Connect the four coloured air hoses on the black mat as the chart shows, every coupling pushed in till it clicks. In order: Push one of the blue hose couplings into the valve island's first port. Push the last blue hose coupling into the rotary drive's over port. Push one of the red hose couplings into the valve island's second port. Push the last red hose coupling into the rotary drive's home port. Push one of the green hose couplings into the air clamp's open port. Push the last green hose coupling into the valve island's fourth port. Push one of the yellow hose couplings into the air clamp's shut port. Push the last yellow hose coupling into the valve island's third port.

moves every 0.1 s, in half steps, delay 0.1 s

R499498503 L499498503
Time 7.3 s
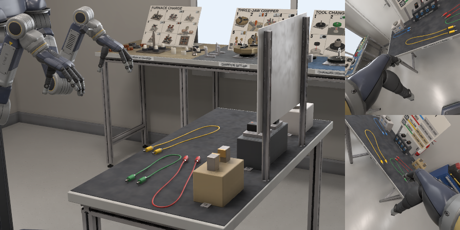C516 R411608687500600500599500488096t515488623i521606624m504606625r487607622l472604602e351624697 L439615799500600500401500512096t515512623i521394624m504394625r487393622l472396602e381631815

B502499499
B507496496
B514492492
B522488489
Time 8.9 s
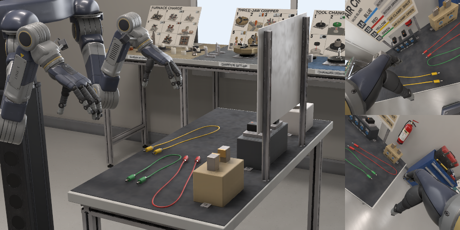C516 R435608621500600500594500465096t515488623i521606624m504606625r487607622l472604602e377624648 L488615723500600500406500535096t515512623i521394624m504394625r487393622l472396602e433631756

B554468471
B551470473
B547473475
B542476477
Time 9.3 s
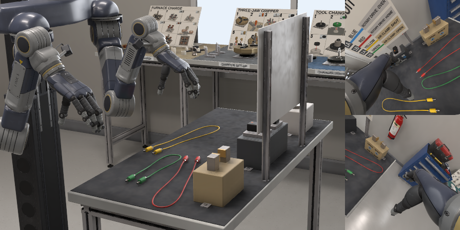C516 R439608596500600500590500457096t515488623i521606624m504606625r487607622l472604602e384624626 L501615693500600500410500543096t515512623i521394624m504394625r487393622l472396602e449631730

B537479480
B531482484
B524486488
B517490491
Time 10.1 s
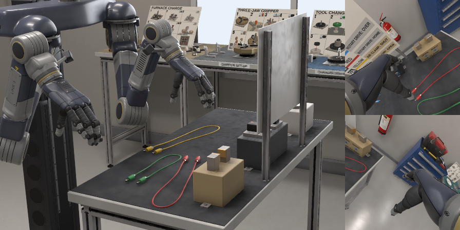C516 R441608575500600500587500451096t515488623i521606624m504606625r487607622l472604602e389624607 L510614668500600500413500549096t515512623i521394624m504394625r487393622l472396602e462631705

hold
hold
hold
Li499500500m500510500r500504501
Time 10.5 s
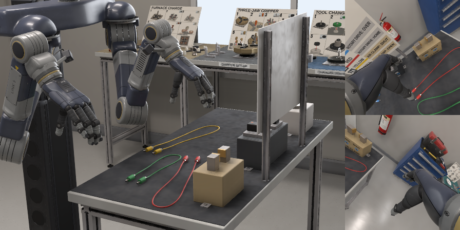C516 R441608575500600500587500451096t515488623i521606624m504606625r487607622l472604602e389624607 L510615668500600500413500549096t515512623i521394624m504394625r487393622l472396602e462631705

Li497500500m500534493r500524499l501512505
R498496505 Li495500500m501555471r501558481l505543504
Li495500500m502550457r502560455l507563481
Lm502528461r503540449l506551455
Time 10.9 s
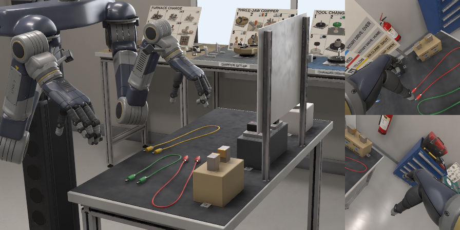C516 R441608575500600500587500451096t515488623i521606624m504606625r487607622l472604602e389623607 L510614668500600500413500549080t515512623i517395624m505440609r487436614l475423609e462631705

Lr502512463l502523457
Lm500502492
Lm500501494l501500495
Lr500500498l501500496
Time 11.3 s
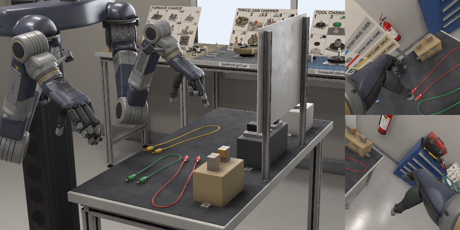C516 R441608575500600500587500451096t515488623i521606624m504606625r487607622l472604602e389623607 L510615668500600500413500549072t515512623i515395624m506456578r490460568l478461563e462631705

L506504515t500493502i500513502e496502501
L520514535498502501500t500488501i500517498e490510508
L537526557494504502500t500489501i500516496e497518520
L547534572494504502500t500490499i500512487
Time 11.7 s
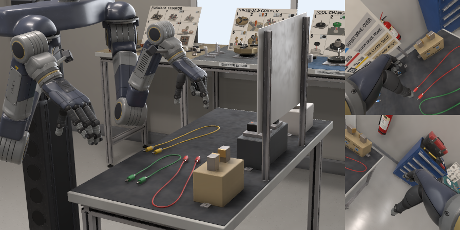C516 R441608575500600500587500451096t515488623i521606624m504606625r487607622l472604602e389623607 L513617672499600499414500550055t515504625i515410624m506457574r490460566l479461560e461632706

L554540580495504504500t500491495i501512485
L553542582495504504500t500489488i501511488
L550540581493504503500t500488483i501510494
L550538579494504502500t500490487i501509499
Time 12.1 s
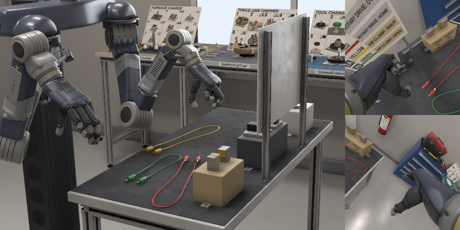C516 R441608575500600500587500451096t515488623i521606624m504606625r487607622l472604602e389623607 L524626689496600495415500553035t516490617i516424608m506457574r490460566l479461560e464637714

L552536579494504502500t501488493i501505500
L554536580495504504500t501489497i500505500
L554536580495504504500t502489499i501504500
L556538579493504503500t500500499i501504499r500499499l500500499
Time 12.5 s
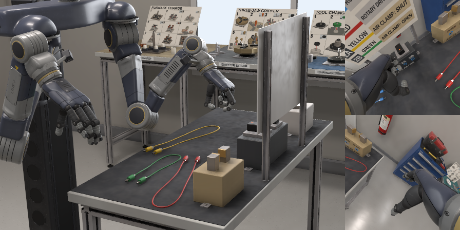C516 R441608575500600500587500451096t515488623i521606624m504606625r487607622l472604602e389623607 L536634706493599491417499556017t517477607i517432608m506457574r490460566l479461560e470640721

L556538579493504503500t500504500i501502500r500499500
L554538580495504504500t500500499i500501500
L554538580495504504500t500497500
L557538581494504502500
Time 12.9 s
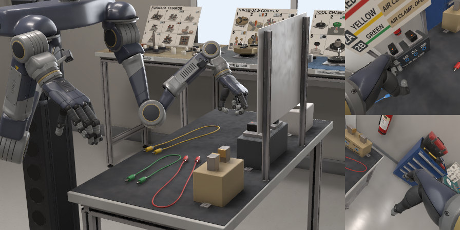C516 R441608575500600500587500451096t515488623i521606624m504606625r487607622l472604602e389624607 L548642722490599487419499559015t517476606i518435608m506457574r490459566l479461559e478640726

L557538581494502502500t500498500i500502499
L554538580494502502500t501494498i501507497m500500498r500500498l500500499
L552538581497504503500t501498500i499500500m500499500r500501500l500500501
L550538581497504503500i499498501m500500501l500500501
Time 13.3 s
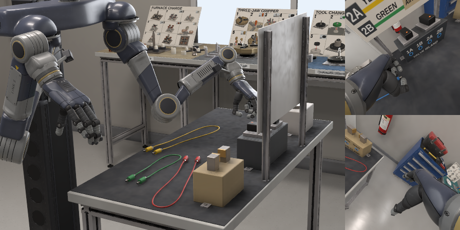C516 R441608575500600500587500451096t515488623i521606624m504606625r487607622l472604602e389624607 L561651739487598483421500561008t517471605i518438606m506457573r490459565l479461559e489637732

L546536575494504502500t500501501r500500501e551472538
L539532562
L527524543498502501500
L512510521
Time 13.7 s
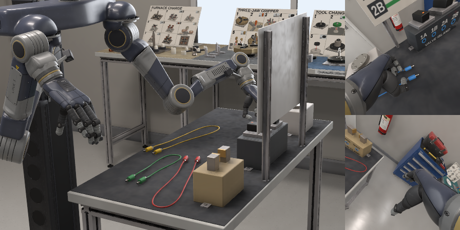C516 R441608576500600500587500451096t515488623i521606624m504606625r487607622l472604602e389623607 L571659754484597480422500563010t518471606i517435608m506457575r490460566l478461560e501631741

hold
hold
hold
L498500501
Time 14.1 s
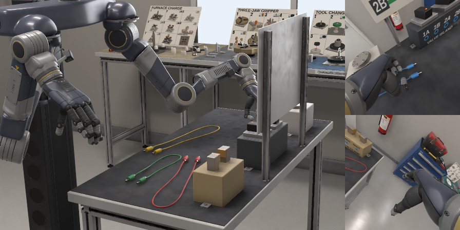C516 R441608575500600500587500451096t515488623i521606624m504606625r487607622l472604602e389623607 L572659755484597480423500563010t518471606i517435608m506457575r490460566l478461560e502630743

hold
L499500503
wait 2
L480514486
L464530473500502500500
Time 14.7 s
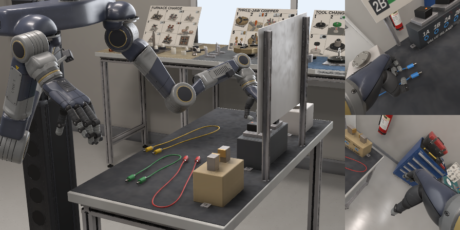C516 R441608575500600500587500451096t515488623i521606624m504606625r487607622l472604602e389623607 L571660755484597480422500563010t518471606i517435608m506457575r490460566l478461560e502630743

L467540476
L482542486
L492536495
L498526501
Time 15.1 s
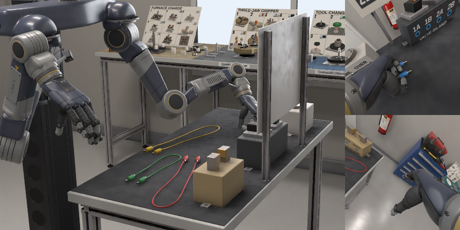C516 R441608575500600500587500451096t515488623i521606624m504606625r487607622l472604602e389623607 L565669750483597480423500564010t518471606i517435608m506457575r490460566l478461560e494636740

L499512503
L499506503
hold
hold
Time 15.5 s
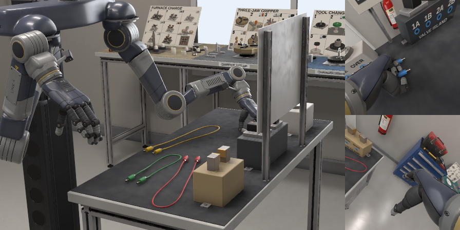C516 R441608575500600500587500451096t515488623i521606624m504606625r487607622l472604602e389623607 L566670750484597480423500564010t518471606i518435607m506457575r490460566l478461560e493637740

Lt499496501i500504501
hold
Li501505500
Lt500497500i501505500
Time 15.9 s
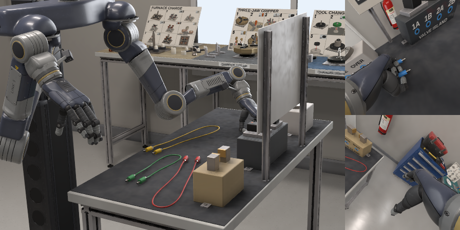C516 R441608575500600500587500451096t515488623i521606624m504606625r487607622l472604602e389623607 L566670750484597480423500564005t518468606i518438608m506457574r490460566l478461560e493637740

Li501505500
Li500502500
Lt500497498i500505497m500500499r500500499l500500499
Lt501490495i502510494m500500497r500500497l501500497
Lt502485492i503515491
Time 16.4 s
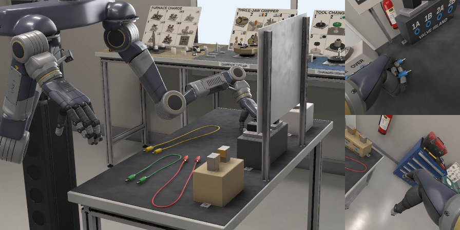C516 R441608575500600500587500451096t515488623i521606624m504606625r487607622l472604602e389623607 L566670750484597480423500564003t518467606i518441607m506457574r490460566l478461560e493637740

L497500503m500500497r500500497
L494476502t501484492i502515492m500500497r500500497l501500497
L493448503t501486493i502513493m500500497
L492432497499490503500t501491496i501510496m500500497r500500497
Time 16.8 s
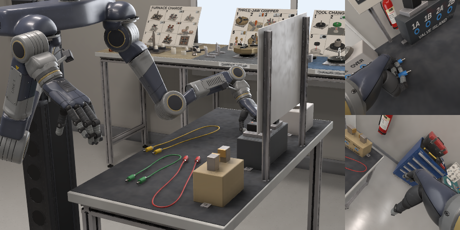C516 R441608575500600500587500451096t515488623i521606624m504606625r487607622l472604602e389623607 L565669750483597480423500564000t518465605i519443607m506457571r490460562l479461556e494637740

L490436491500478504500t501494498i500507497m500500497r500500497l500500498e503490475
L490452485500470504500t501493497i501508496m500500497l500500498
L491468482498468505500t501491496i502510494m500500497r499499497l500500498
L489478483497466508500t502489494i503512493m500500497l500499498
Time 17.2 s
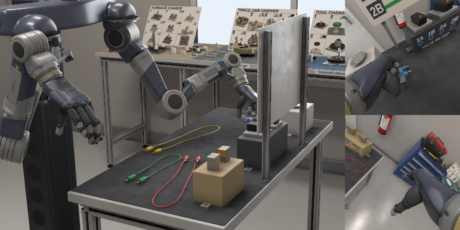C516 R441608575500600500587500451096t515488623i521606624m504606625r487607622l472604602e389623607 L564656748485596478415498552001t517465606i518442608m506457567r491460559l479461553e494635736

L489480483497466508500t502487493i503513492m500499498
L489482483498466507500t501492496i500509495m500499498r500499499
L489484483498466505500t502494497i496507496l500499499
L488488481496466506500t503492496i501508495m500499499r500499499
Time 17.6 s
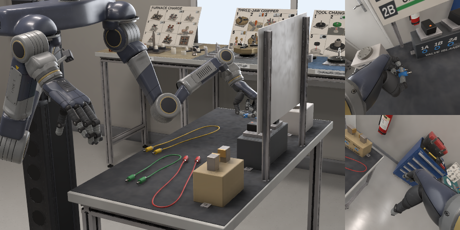C516 R441608575500600500587500451096t515488623i521606624m504606625r487607622l472604602e389623607 L562652744486595472404494529001t517465606i519443607m506456564r490459557l479460552e488637731

L488490481496466506500i502508496m500499499r500499499l500499499
L488492481496466506500t501493497i501507497r500499499
L489494483495466504500r500498499l500499500e468506478
L489496483495466504500i500507496e468506478
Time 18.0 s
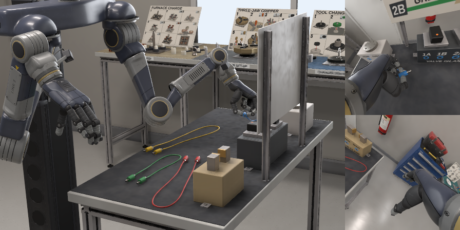C516 R441608575500600500587500451096t515488623i521606624m504606625r487607622l472604602e389623607 L559649739490594466400491503002t518466606i519443608m506455562r490458556l478459551e482639727

L487498483495466504500
L487500483495466504500
L489502483495466504500
L489502483495466504500
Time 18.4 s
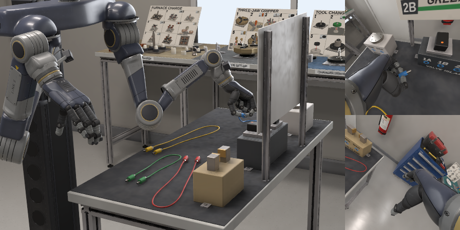C516 R441608575500600500587500451096t515488623i521606624m504606625r487607622l472604602e389623607 L557649735497592461403488477002t518466606i518443608m506455562r490456555l478458551e474640724

L489504483495466504500
L489504483494464502500
L487506483493464503500
L485510484492466501500
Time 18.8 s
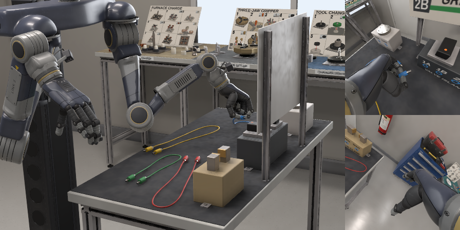C516 R441608575500600500587500451096t515488623i521606624m504606625r487607622l472604602e389623607 L555650730506590458413484453002t518466606i518443608m506455562r490456555l478458551e467642722

L487512483494466500500e463502493
L487512483494466500500
L487514482494466502500
L487516482494466500500
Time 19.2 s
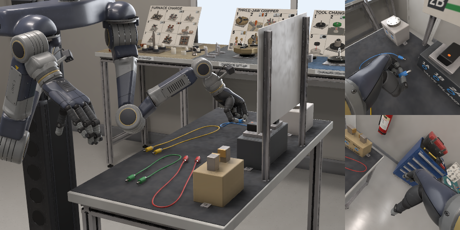C516 R441608575500600500587500451096t515488623i521606624m504606625r487607622l472604602e389623607 L553652726517588456428481433002t518466606i518443608m506455562r490456555l478458551e459642721

L489516483494466500500
L490514485494470500500
L491512488496476500500
L494508496498486501500
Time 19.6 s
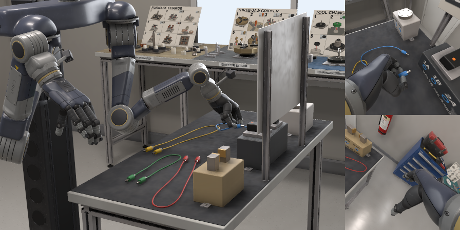C516 R441608575500600500587500451096t515488623i521606624m504606625r487607622l472604602e389623607 L551655722528586458447477419002t518466606i518443608m506455562r490456555l478458551e453642721

L498502501498496501500
hold
hold
hold
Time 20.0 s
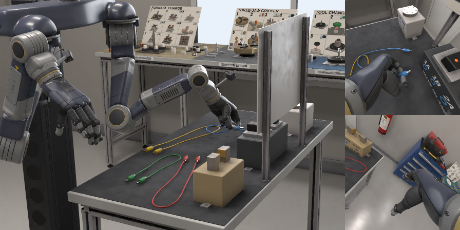C516 R441608575500600500587500451096t515488623i521606624m504606625r487607622l472604602e389623607 L551656721530586458452476416002t518466606i518443608m506455562r490456555l478458551e452642720

hold
L509506495505500509500
L519514488509500518500
L529516487512500525500
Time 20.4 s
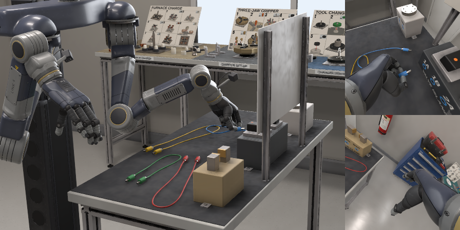C516 R441608575500600500587500451096t515488623i521606624m504606625r487607622l472604602e389623607 L552657720526588461453476415002t518466606i518443608m506455562r490456555l478458551e453641718

L535516486514500525500
L537508486511500517500
L533502485505502509500
L519498493
